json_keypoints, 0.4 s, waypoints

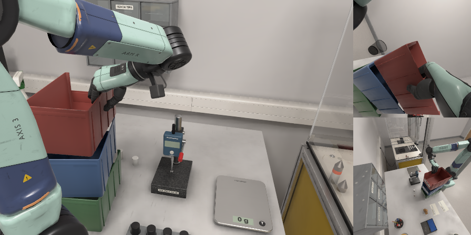R 328 13 343, 30 36 -88, -41 88 23, 0, tips 17 43 123, 23 56 124, 5 53 124, -12 50 121, -26 52 109. Camera -241 -267 632, 88 14 -46, 18 -98 4
{"arm": {"points": [291.7, -31.0, 448.4, 331.8, 4.0, 340.3, 323.7, 21.7, 344.9], "thumb": [16.8, 42.8, 123.5], "index": [22.5, 55.8, 124.5], "middle": [5.3, 53.0, 124.4], "ring": [-11.9, 50.5, 120.7], "little": [-26.3, 51.9, 108.6]}}

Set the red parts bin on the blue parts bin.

{"arm": {"points": [291.5, -30.6, 438.2, 331.6, 4.3, 330.1, 323.5, 22.0, 334.7], "thumb": [17.8, 80.8, 100.5], "index": [19.4, 35.3, 114.4], "middle": [4.9, 42.5, 118.2], "ring": [-10.8, 42.6, 116.4], "little": [-26.2, 50.8, 108.5]}}
